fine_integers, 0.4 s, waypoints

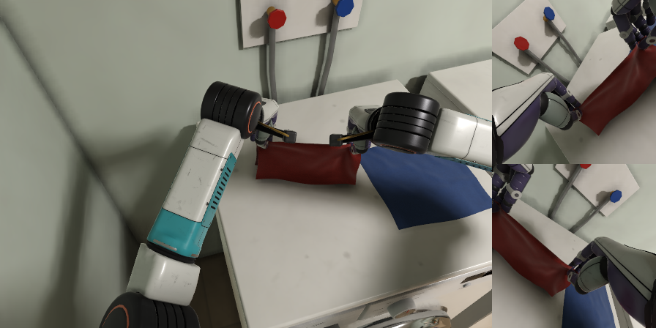R 612 -113 104, 10 -5 -99, 95 -28 11, 0, tips 17 45 118, 21 59 122, 4 57 121, -12 55 120, -27 57 107. L 684 51 106, 10 -5 -99, -83 55 -11, 0, tips 15 -39 122, 21 -52 120, 4 -50 123, -12 -48 120, -28 -50 106. Camera 209 194 608, 64 -13 -76, -26 -97 -5
61234,-11329,10358,24402,18179,817,0,1698,4510,11754,2124,5877,12190,390,5669,12108,-1230,5502,11974,-2732,5696,10747,68426,5058,10601,-14494,27155,-1403,0,1471,-3881,12165,2090,-5211,12028,413,-5027,12269,-1245,-4791,11988,-2791,-5008,10616

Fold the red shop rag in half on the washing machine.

63817,-12590,12128,24086,17947,1062,0,1753,5388,11349,2054,4895,11880,405,5487,12034,-1231,5496,11975,-2704,5693,10751,70968,3949,12222,-14334,26913,-1844,35,1789,-6026,11175,2030,-4193,11627,475,-4400,11987,-1244,-4826,11985,-2777,-5049,10605
